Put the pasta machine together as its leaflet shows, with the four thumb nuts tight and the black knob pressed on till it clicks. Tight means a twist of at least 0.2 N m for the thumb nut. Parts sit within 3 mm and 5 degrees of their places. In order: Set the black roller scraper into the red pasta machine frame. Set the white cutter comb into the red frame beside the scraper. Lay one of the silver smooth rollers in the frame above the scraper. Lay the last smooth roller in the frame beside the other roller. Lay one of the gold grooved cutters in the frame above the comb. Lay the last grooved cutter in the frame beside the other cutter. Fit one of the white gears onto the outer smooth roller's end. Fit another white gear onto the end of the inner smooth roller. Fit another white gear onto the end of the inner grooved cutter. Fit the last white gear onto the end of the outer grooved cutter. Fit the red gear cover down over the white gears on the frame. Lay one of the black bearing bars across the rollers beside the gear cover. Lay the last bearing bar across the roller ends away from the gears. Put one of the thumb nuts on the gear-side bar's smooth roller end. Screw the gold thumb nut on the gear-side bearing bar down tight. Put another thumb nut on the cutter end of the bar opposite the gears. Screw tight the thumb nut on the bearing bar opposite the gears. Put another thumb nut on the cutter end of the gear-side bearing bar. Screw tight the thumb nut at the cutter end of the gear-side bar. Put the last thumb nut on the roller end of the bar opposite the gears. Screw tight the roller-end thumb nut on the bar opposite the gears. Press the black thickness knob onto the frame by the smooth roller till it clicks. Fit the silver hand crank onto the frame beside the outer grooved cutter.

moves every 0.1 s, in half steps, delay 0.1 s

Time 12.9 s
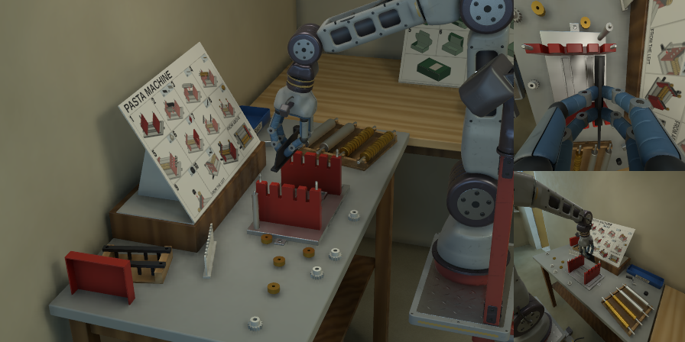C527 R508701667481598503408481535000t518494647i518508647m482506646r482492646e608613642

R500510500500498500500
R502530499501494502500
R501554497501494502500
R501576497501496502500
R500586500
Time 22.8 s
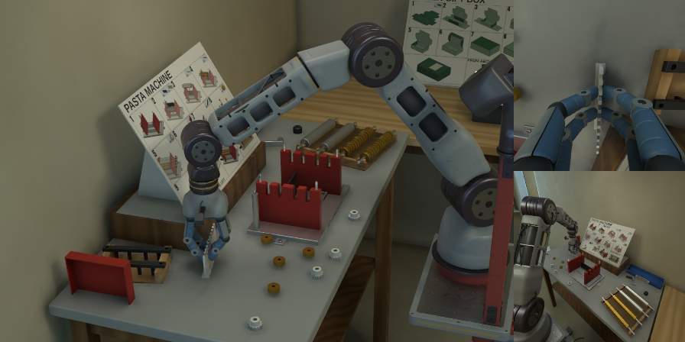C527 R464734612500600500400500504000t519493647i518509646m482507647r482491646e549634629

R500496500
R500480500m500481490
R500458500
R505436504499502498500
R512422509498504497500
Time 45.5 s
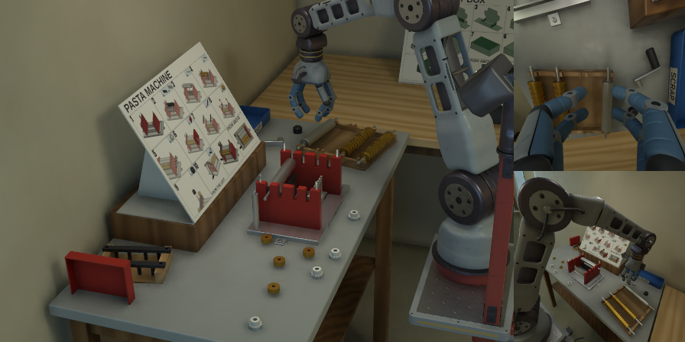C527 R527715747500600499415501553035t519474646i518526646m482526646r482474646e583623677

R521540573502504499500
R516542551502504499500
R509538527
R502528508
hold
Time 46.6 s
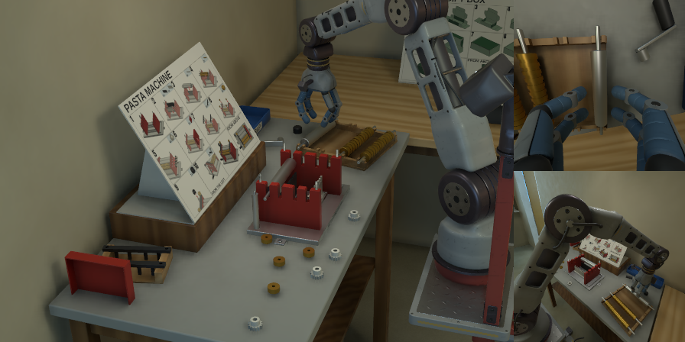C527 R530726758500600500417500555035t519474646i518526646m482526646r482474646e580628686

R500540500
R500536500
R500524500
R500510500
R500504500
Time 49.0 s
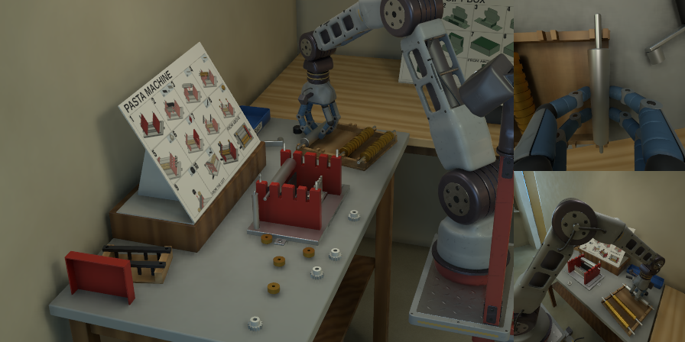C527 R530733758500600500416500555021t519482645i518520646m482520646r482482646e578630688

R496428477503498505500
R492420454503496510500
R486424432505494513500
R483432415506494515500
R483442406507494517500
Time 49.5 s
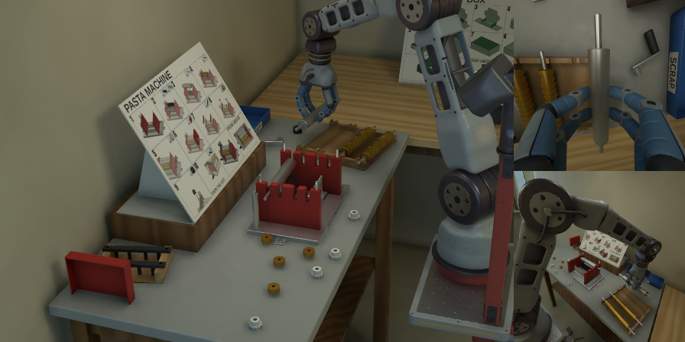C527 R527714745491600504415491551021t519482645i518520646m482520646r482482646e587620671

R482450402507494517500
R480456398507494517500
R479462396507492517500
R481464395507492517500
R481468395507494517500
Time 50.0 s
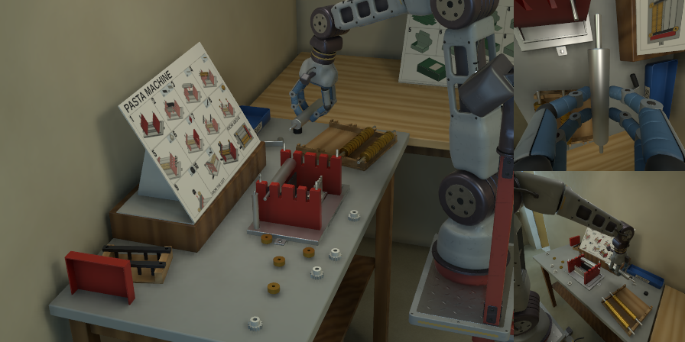C527 R522703719476597511414474545021t519482645i518520646m482520646r482482646e602614650

R481468395507494517500
R478472395507492517500
R478474395507492517500
R479480392507492517500
R479488392506492518500
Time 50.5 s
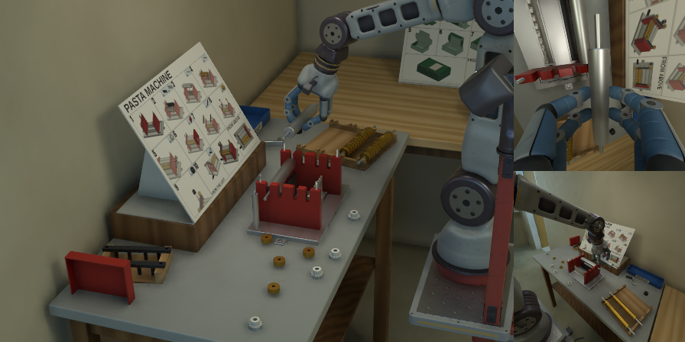C527 R517697694463592516417460538021t519482645i518520646m482520646r482482646e616614638

R479502392506492518500
R478516395506494518500
R483532406506494515500
R486546427504494511500
R492548454502496508500
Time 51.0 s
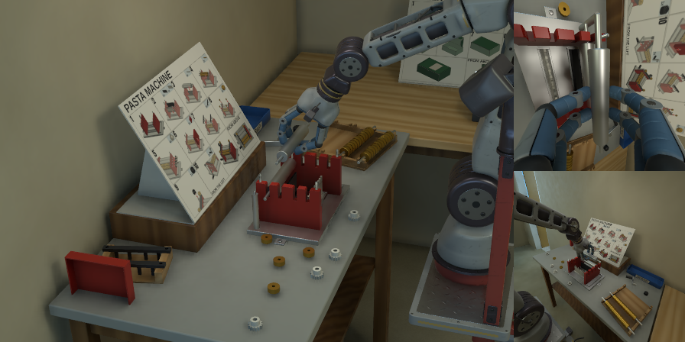C527 R512701668450584520421446530021t519482645i518520646m482520646r482482646e630615637

R494540478
R498526492
R500514500
hold
hold
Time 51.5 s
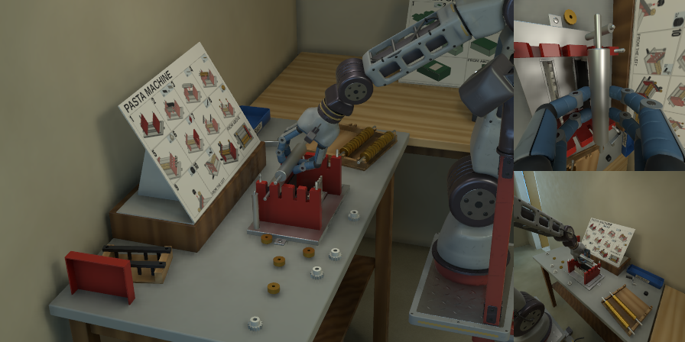C527 R511709664448583519422444529021t519482645i518520646m482520646r482482646e627615639

hold
R501498502
R503500505
R503504510
R503504510
R504504507502502499500
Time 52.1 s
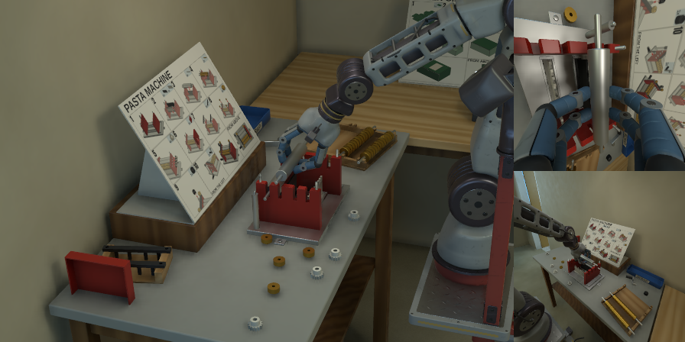C527 R511709665448583519422444529021t519482645i518520646m482520646r482482646e627615639

R503504505
R501508502
R500510500
R500510500
R500510500
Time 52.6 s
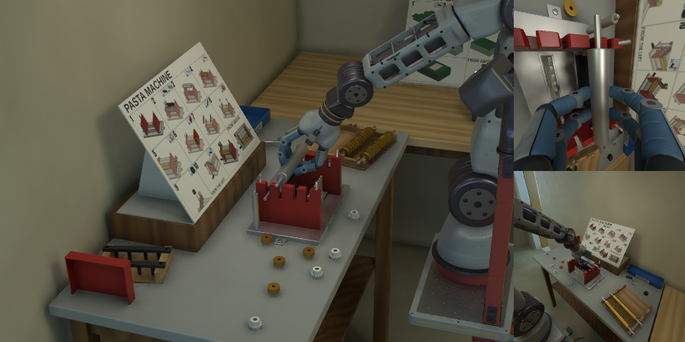C527 R511711666448583521422444529021t519482645i518519646m482520646r482483646e626615639

R502512499
R502514499498500501500
R500512500
R500512500
R500510500
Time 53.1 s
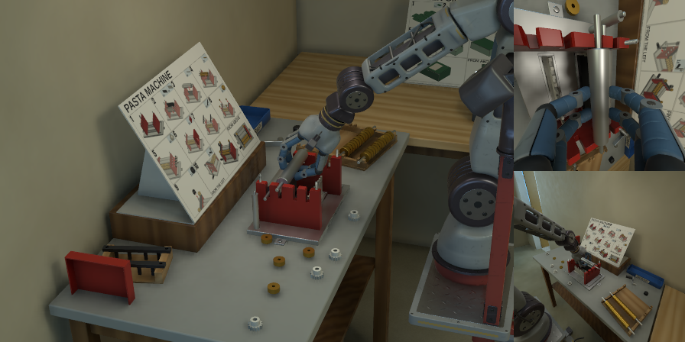C527 R511714666448583520422444529021t519482645i518519646m482520646r482482646e624614639

R502510499
R502510499
R500512500
R500510500
R502510499
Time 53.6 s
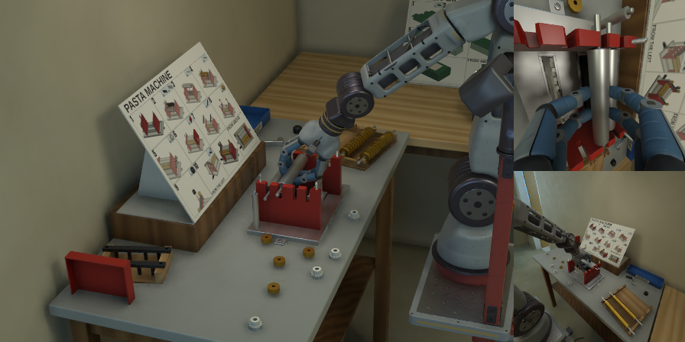C527 R511718666448583520422444529021t519482645i518519646m482520646r482482646e622614640

R502510499
R500512500
R500510500
R500498500
hold
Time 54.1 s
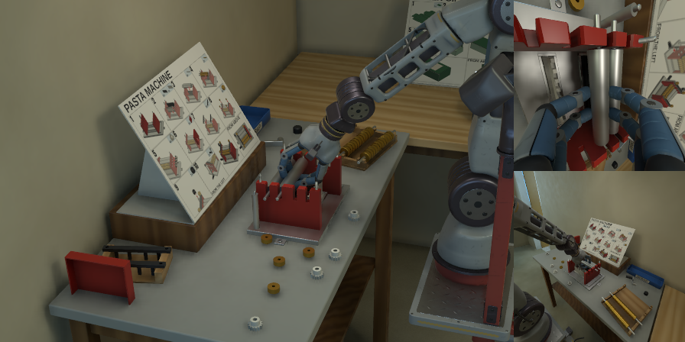C527 R511720666447583520423444529021t519482645i518519645m482520646r482483646e621614640

hold
hold
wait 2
R500500500t500514494i500478491m500478491r500521491
Rt500504498i500493498m500493498r500507498
Rt500499500i500500501m500500501r500500501
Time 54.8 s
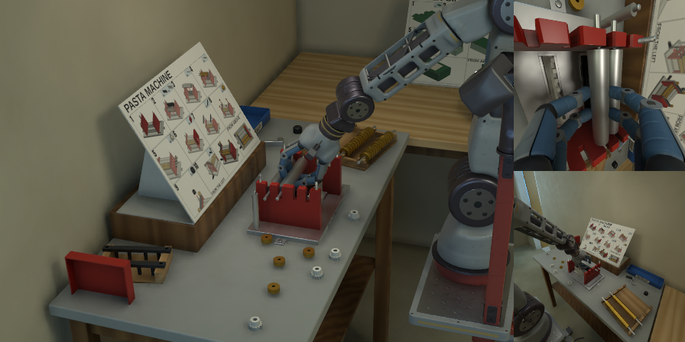C527 R511720666448583520422444529021t519482646i518519646m482519646r482482646e621614640

Ri500501500m500501500r500500499
Ri500501500m500501500r500501499
Rt500500499i500502500m500502500r500501499
Rt500498500i500504500m500504500r500498500
Rt500497500i500505500m500505500r500497500
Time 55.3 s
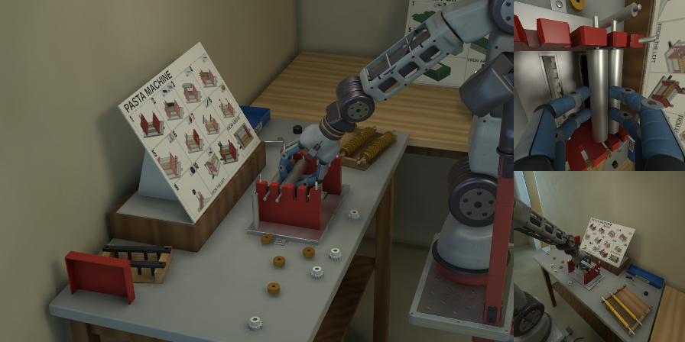C527 R512720666448583520422444529025t519479646i518520646m482520646r482479646e621614640

Ri500505500m500505500
Ri500505500m500504500
R503498501m500504501r500500499
R511482496i500503501r500501500
R523464496i500500501m500500501r500499500
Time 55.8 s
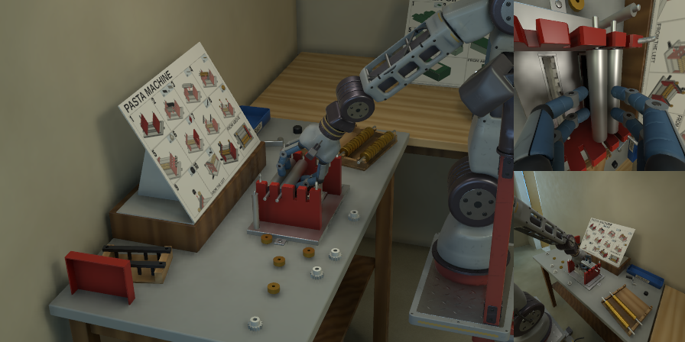C527 R512719666448583520422444529033t519476646i518526645m482526646r482477646e623614639

R537444509501502497500t500499500m500499500r500498500
R548432528499504494500r500498500
R552430551495506491500t500498500
R553438568493506488500t500499500
R560456583495508487500t500499501r500499501
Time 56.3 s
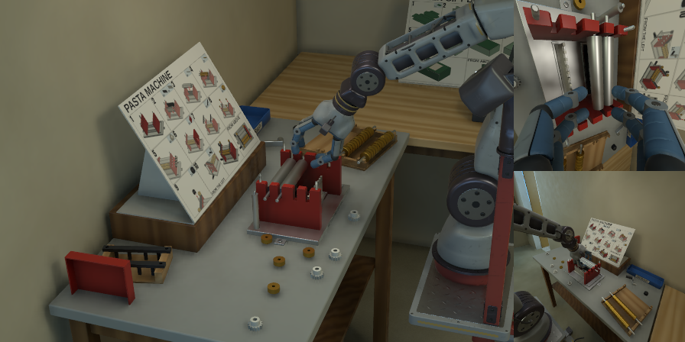C527 R521705671451585520421447532034t519475646i518526646m482526646r482475646e637617634

R564474590495508487500
R566490594495508487500
R567502595495508487500
R567510595496508486500
R567518595495508484500
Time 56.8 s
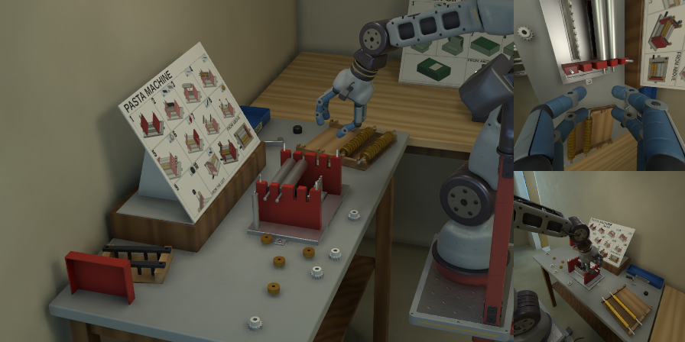C527 R539699695462591517418458540035t519474647i518526646m482526646r482474647e629617623

R567524593495508484500
R567528593495510487500
R566534591495510487500
R564542590495508487500
R561554585496508486500
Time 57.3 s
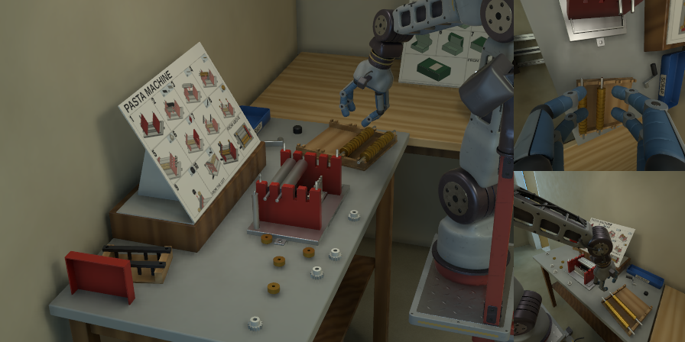C527 R557705719473595514417470548035t519474647i518526646m482526646r482474647e615614633

R554564577496508486500
R542568561496506489500
R532564544498504492500
R518552524500504496500
R508540509
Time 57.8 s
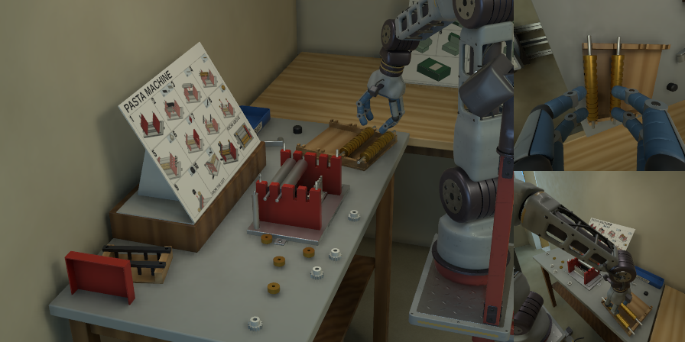C527 R567719734481598511418478552035t519474647i518526646m482526646r482474647e608614648

R501522502501500497500
hold
hold
R500502500
R499512498
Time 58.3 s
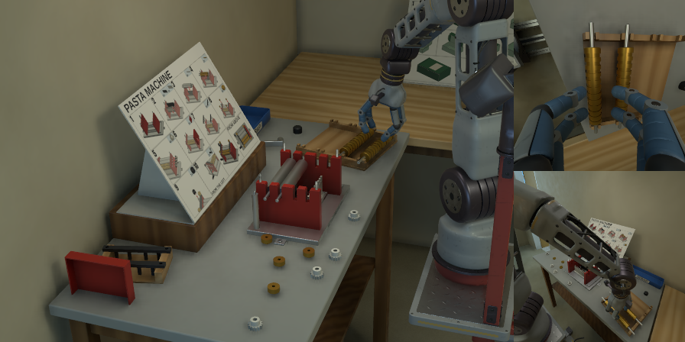C527 R568725735483598512418479553035t519474647i518526646m482526646r482474647e607614652

R501526497
R501538497
R501544497
R499538498
R500526500
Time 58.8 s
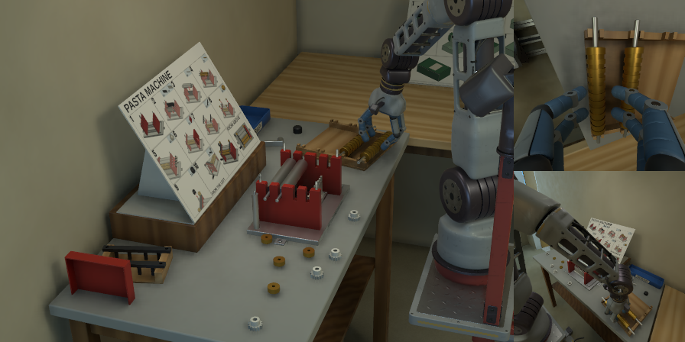C527 R568733734483598512418479553035t519474647i518526646m482526646r482474647e605615657

R500514500
hold
hold
hold
Rt500504500i500497501m500497501r500504500
Rt500505500i500496501m500496501r500506500
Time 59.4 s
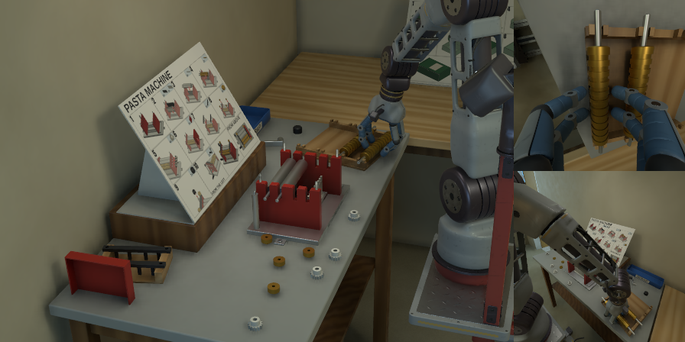C527 R568735734483598512418479553035t519474647i518526646m482526646r482474647e604615658

Rt500505500i500495500m500495500r500506500
Rt500505500i500494500m500494500r500506500
Rt500505500i500494500m500494500r500506500
Rt500501499i500498499m500498499r500503499
Rt500509496i500486494m500486494r500514494
Rt500518492i500475488m500475488r500526488
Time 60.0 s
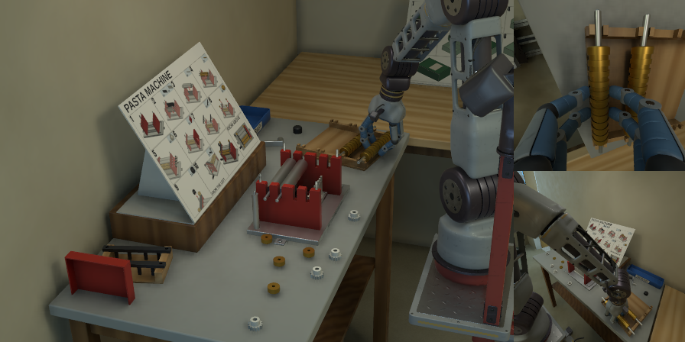C527 R568735734483598512418479553024t519480647i518521648m482521647r482480648e604615658

Rt500523490i500468484m500468484r500533483
hold
hold
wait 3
R500486500
R500468500
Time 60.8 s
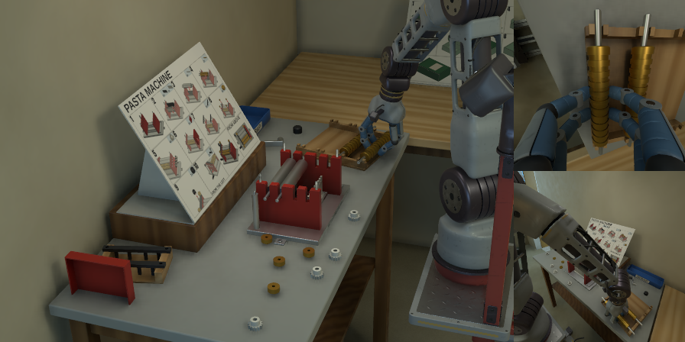C527 R568735734483598512418479553020t519482646i518519646m482519646r482482646e605615657

R497446495
R492426486499500503500
R482414473500498504500
R471414457503496505500
R461420444503494505500
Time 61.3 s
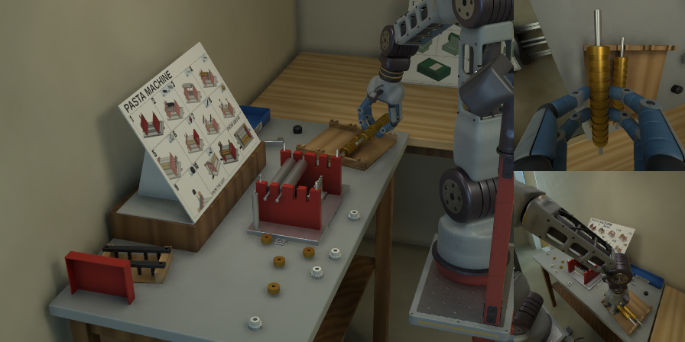C527 R566719730481597512418478552020t519482646i518519646m482519646r482482646e608614647

R459424436502492508500
R456434431502492508500
R449446423502492508500
R444458419502492508500
R444466415502492508500
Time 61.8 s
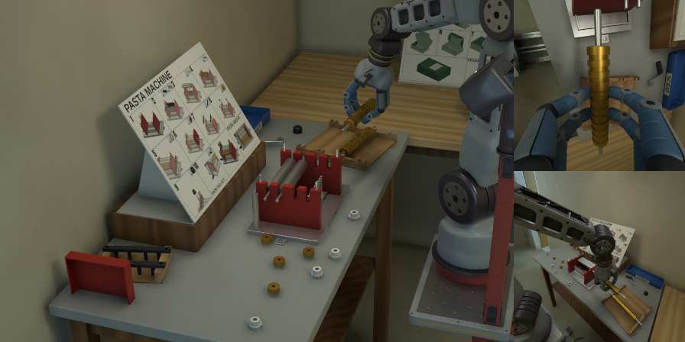C527 R553702713475596514416471546020t519482646i518519646m482519646r482482646e618614629

R443474413502492508500
R440480412502494508500
R440484412502494508500
R441486409501492509500
R439490410501492509500
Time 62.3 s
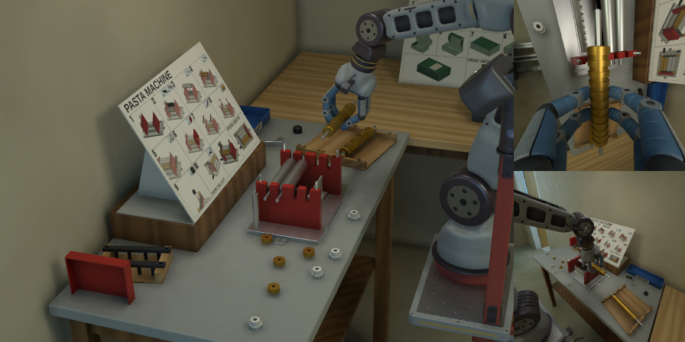C527 R538696690468594515415465540020t519482646i518519646m482519646r482482646e631617625

R439498410502492508500
R439510410502492508500
R442522411501492509500
R449536423501494509500
R463548443501494506500
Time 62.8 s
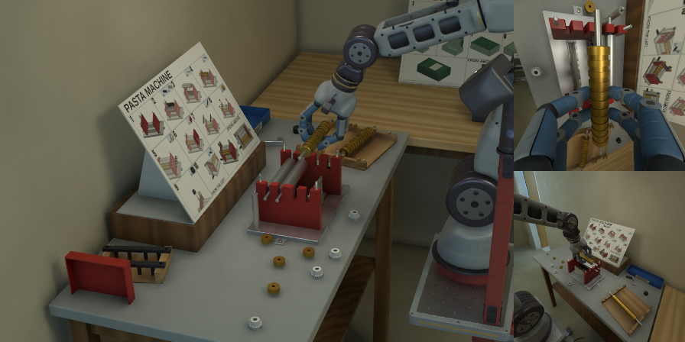C527 R523698668461591516416458533020t519482646i518519646m482519646r482482646e636617634

R476550466
R487542482
R496526493
hold
R500502500
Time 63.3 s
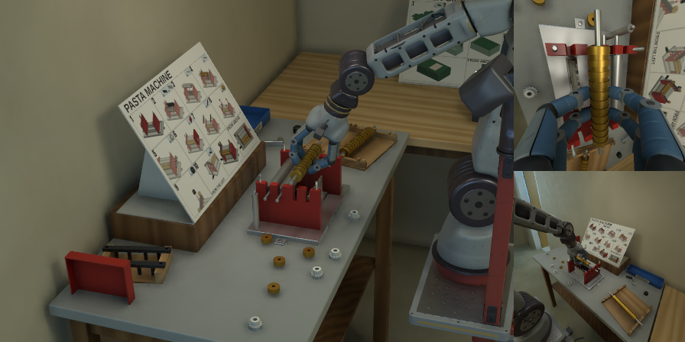C527 R519708661459590516416456531020t519482646i518519646m482518646r482482646e631615639

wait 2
R501500502
R503502505
R502506508
R503506510
R502506508500498500500
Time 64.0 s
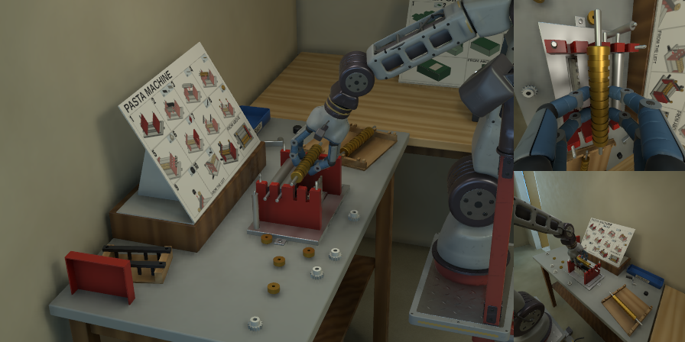C527 R519709662459590515416456532020t519482646i518519646m482518646r482482646e630615638

R500504504
R499506503
R500508500
R502510499
R500510500
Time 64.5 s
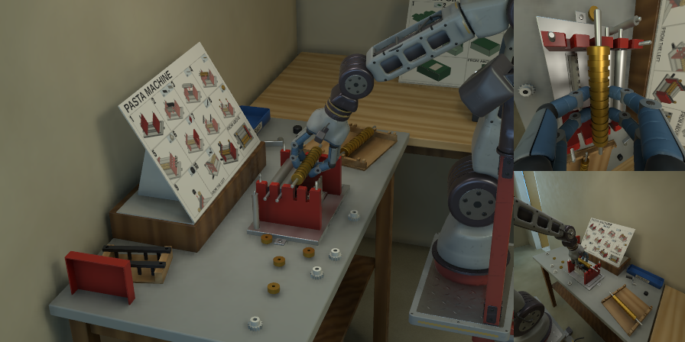C527 R519712663459590515415457531020t519482646i518519646m482518646r482482646e629615638

R500510500
R500512500
R502510499
R500510500
R500510500
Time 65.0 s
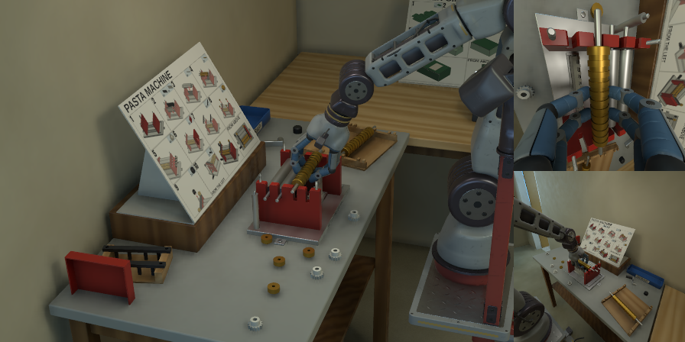C527 R519715663459590515415456531020t519482646i518519646m482519646r482482646e627615639

R500512500
R502510499
R502510499
R500510500
R500510500
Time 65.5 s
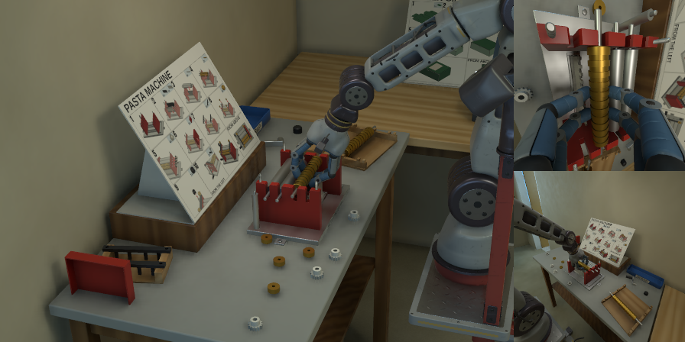C527 R519718663459590515415456531020t519482646i518519646m482519646r482482646e625614639

R500510500
R502510499
R502510499
R500510500
R500498500500500500500
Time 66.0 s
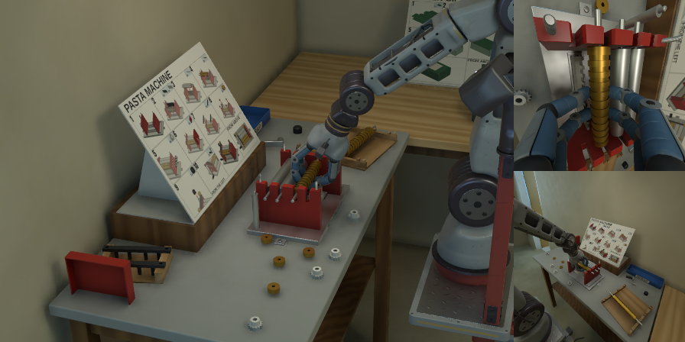C527 R519720663459590515416456531020t519482646i518519646m482518646r482482646e624614639

Rt500522489i500470486m500470486r500532483
hold
hold
hold
hold
Rt500521490i500471487m500472487r500531484
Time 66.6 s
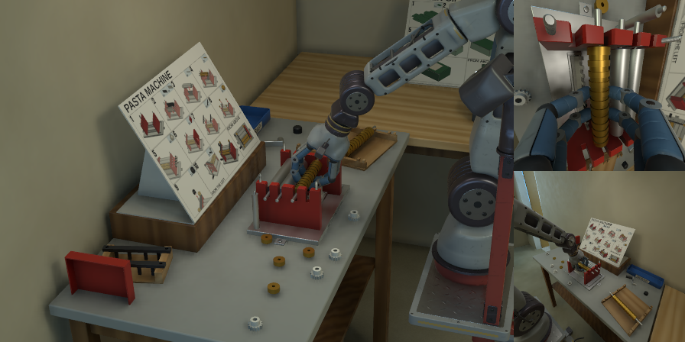C527 R519720663459590515416456531020t519482646i518519646m482518646r482482646e624614639

R500500500t500510496i500485495m500486495r500516494
Rt500499500i500499500m500499500r500501500
Ri500501500m500501500r500499500
hold
Rt500500499i500501500m500501500
R500502500t500500499i500502500m500502500r500500499
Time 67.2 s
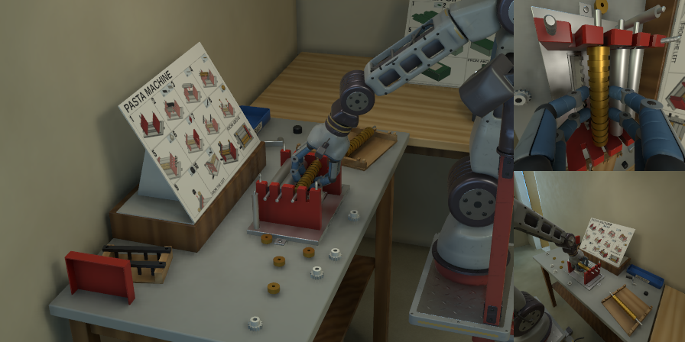C527 R519720663459590515416456531024t519480646i518520646m482520646r482479647e624614639

Rt500496499i500506500m500506500r500496499
Rt500495500i500507500m500507500r500495499
Ri500508501m500508501r500495500
Rt500498501i500508502m500508502r500498501
R502490499i500508502m500508502
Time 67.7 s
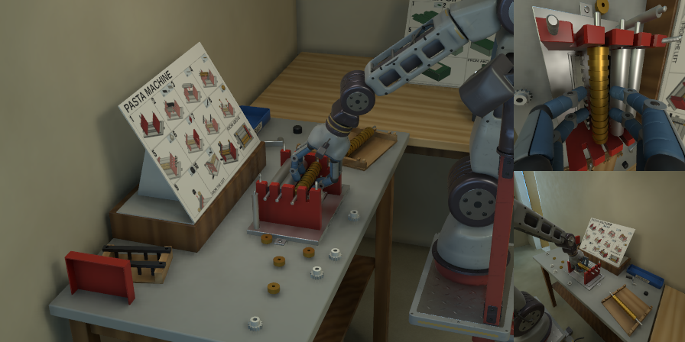C527 R520720663459590515416456531033t519474646i518523645m482523645r482474646e625614639

R510474497i500508502m500508502
R519454501501500497500m500506502
R528434512500502496500i500498500m500498500
R527422531496504493500i500496500m500496500
R526420550494506490500i500495500m500495499
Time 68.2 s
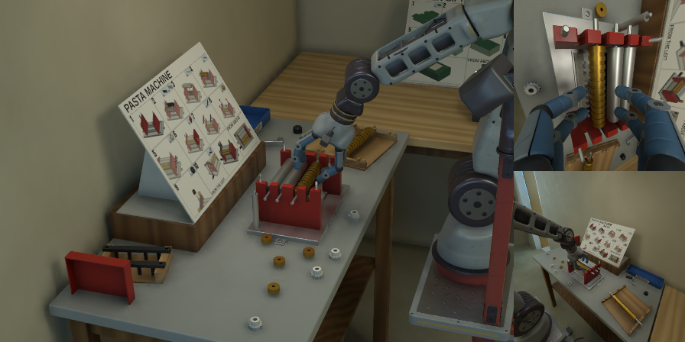C527 R523711664460590515415457531040t519474647i518530647m482531647r482474647e633616637

R527428567495508487500
R530440580494508485500
R533462589494508485500
R534486596494508485500
R535510597495510484500
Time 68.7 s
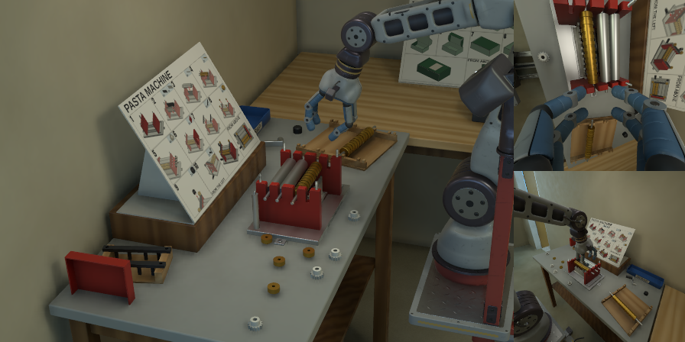C527 R531695681470595512413468538036t519474647i518526647m482526647r482474647e632616630

R537526596495510484500
R536536595496508486500
R536542595495506487500
R535544593495508487500
R535546593495508487500
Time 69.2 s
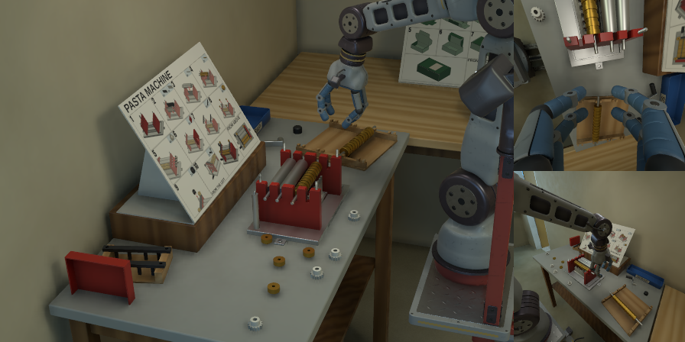C527 R542702708483598507413482546036t519474647i518526647m482526647r482474647e613613639

R535546593496508486500
R535544593496506486500
R534542591497506488500
R536544590496508489500
R532546579496508489500
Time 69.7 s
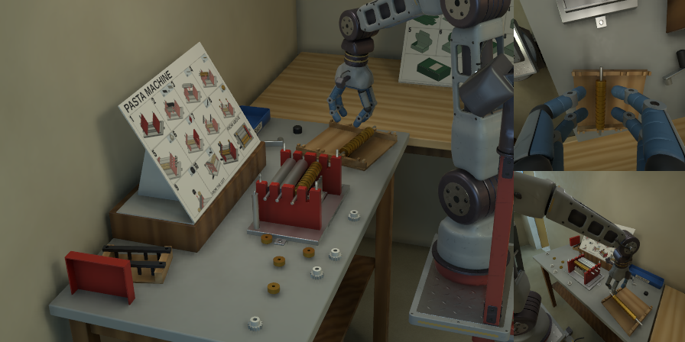C527 R551713731495600503415494552036t519474647i518526647m482526647r482474647e601615658

R524550562497506490500
R514546540499502494500
R508540521
R501524506
R500510500
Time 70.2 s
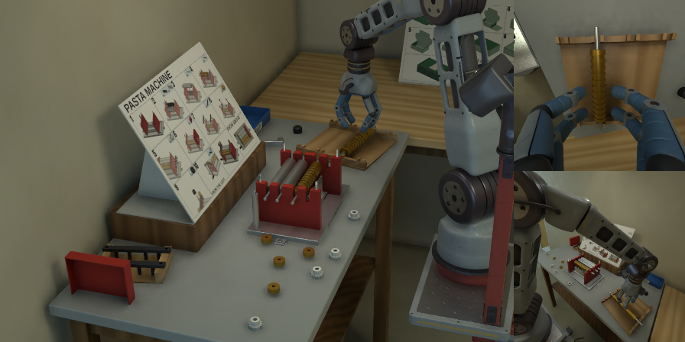C527 R556723743500600500417500555036t519474647i518526647m482526647r482474647e596618669

hold
hold
hold
R496500500 B498500500
R490500503 B496500500
R485500506 B493500500
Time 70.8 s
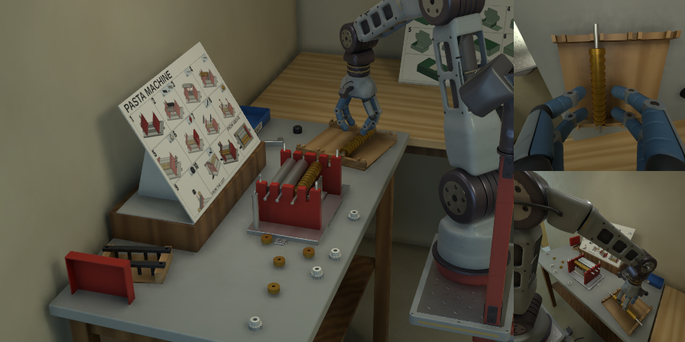C527 R555725743500600500417500555036t519474647i518526647m482526647r482474647e596618669

R481500507 B490500500
R477500509 B487500500
R474500511 B486500500
R472500512 B485500500
R469500511 B485500500
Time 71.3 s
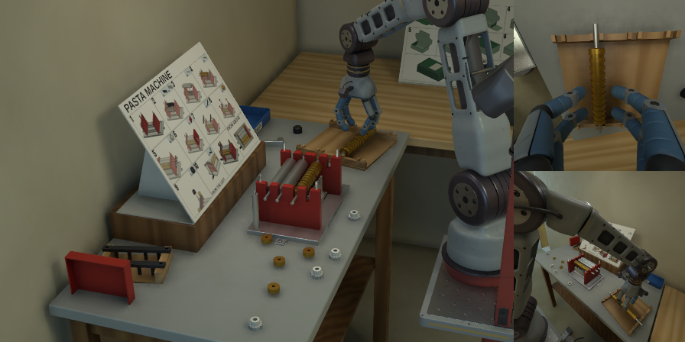C527 R555725743500600500417500555036t519474647i518526647m482526647r482474647e599620670

R471500510 B485500501
R473500509 B486500501
R477500509 B487500500
R480500509 B489500500
R483500507 B491500500
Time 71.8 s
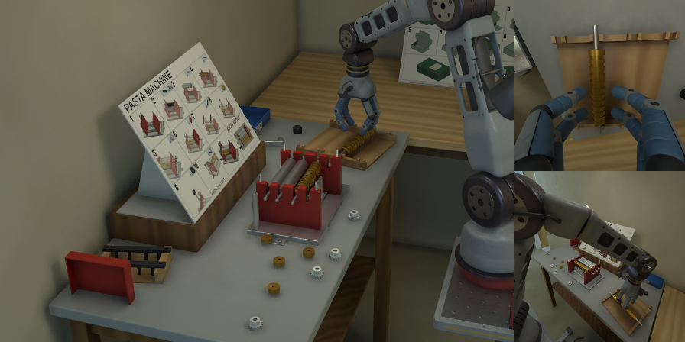C527 R555725743500600500416500555036t519474647i518526647m482526647r482474647e601621671

R489500504 B494500500
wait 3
R500500500
hold
hold
R501512497
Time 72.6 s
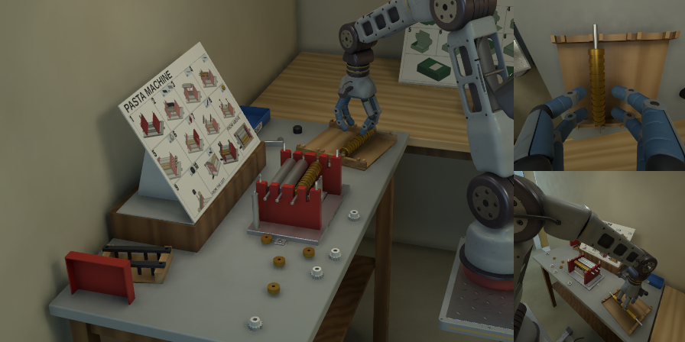C527 R555725743500600500416500555036t519474647i518526647m482526647r482474647e602622671

R501526495
R500538493498498501500
R501542495
R501536497
R500526500
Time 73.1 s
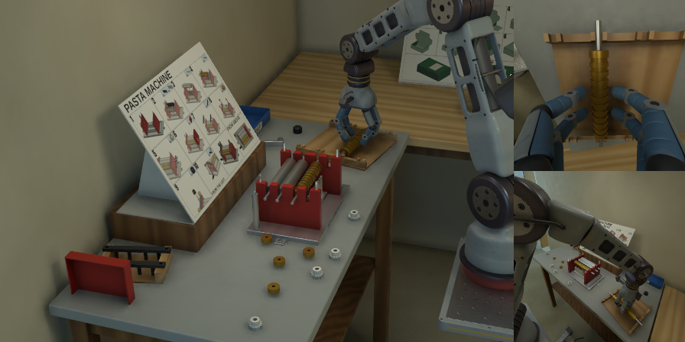C527 R555733742500600500416500554036t519474647i518526647m482526647r482474647e601623674

hold
R500504500
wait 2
Rt500504500i500496500m500497500r500504500
Rt500505500i500494500m500495500r500506500
Rt500505500i500494500r500506500
